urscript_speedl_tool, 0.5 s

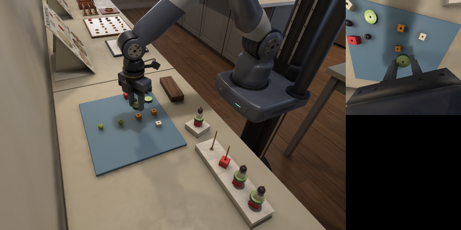R -109 488 599, 0 100 0, 81 0 -58, 34. Base. Camera 590, 3 66 75, 100 -5 0

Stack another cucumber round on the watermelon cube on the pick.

speedl(in_tool([0.006, 0.141, -0.027, 0.00, 0.00, 0.00]), a=5)
rq_move(186)
set_base([0.000, 0.000, 0.000])
